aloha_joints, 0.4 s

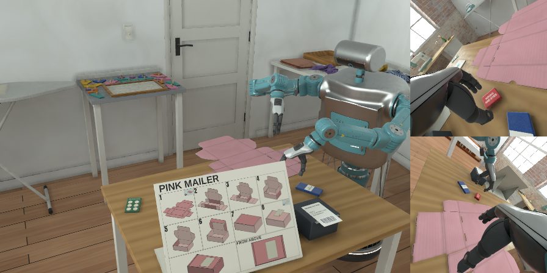R joints 88 60 -53 130 77 -80 31, 489 -189 138, 0 0 -100, 82 58 0, 96, tips 15 -12 123, 21 106 124, 4 106 125. L joints 97 14 -64 55 73 -67 -8, 718 64 87, -1 0 -100, -72 69 0, 56, tips 15 -11 124, 21 -82 125, 4 -83 125. Torso joints 148. Base. Camera 1826 772 801, -62 -68 -41, -74 67 1
[1.693, 0.240, -1.109, 0.956, 1.280, -1.175, -0.140, 0.58, 0.015, -0.011, 0.124, 0.021, -0.082, 0.125, 0.004, -0.083, 0.125, 1.534, 1.042, -0.919, 2.263, 1.343, -1.401, 0.539, 1.00, 0.015, -0.012, 0.123, 0.021, 0.106, 0.124, 0.004, 0.106, 0.125, 0.148, 0.000, 0.000, 0.000]

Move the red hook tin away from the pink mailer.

[1.714, 0.080, -1.093, 0.656, 1.301, -1.107, -0.315, 0.43, 0.016, -0.025, 0.123, 0.021, -0.072, 0.125, 0.004, -0.077, 0.124, 1.533, 1.042, -0.919, 2.263, 1.343, -1.400, 0.538, 1.00, 0.015, -0.012, 0.123, 0.021, 0.106, 0.124, 0.004, 0.106, 0.125, 0.148, 0.000, 0.000, 0.000]
